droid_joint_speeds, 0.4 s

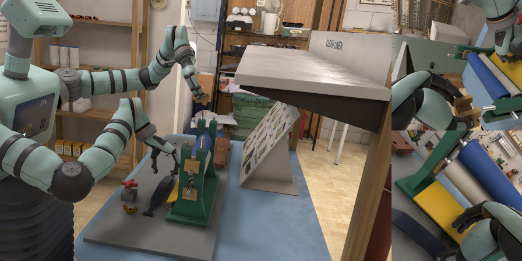R joints 81 25 -51 105 82 -134 125, 538 16 78, 5 0 -100, 100 -2 5, 43, tips 12 12 105, 17 67 105, 3 67 105. L joints 93 57 -33 94 113 -95 -4, 603 132 296, 52 8 -85, -19 98 -2, 28, tips 13 -19 104, 18 -59 105, 3 -60 105. Torso joints 155. Base. Camera 745 -881 504, -13 94 -30, 98 16 8

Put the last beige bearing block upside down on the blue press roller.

[0.00, 0.00, 0.00, 0.00, 0.00, 0.00, 0.00, 0.47, 0.000, 0.000, 0.000, 0.000, 0.000, 0.000, 0.000, 0.000, 0.000, -0.34, -0.10, 0.24, 0.12, -0.36, 0.33, -0.75, 0.84, 0.000, 0.000, 0.000, 0.000, 0.000, 0.000, 0.000, 0.000, 0.000, 0.000, 0.000, 0.000, 0.000]
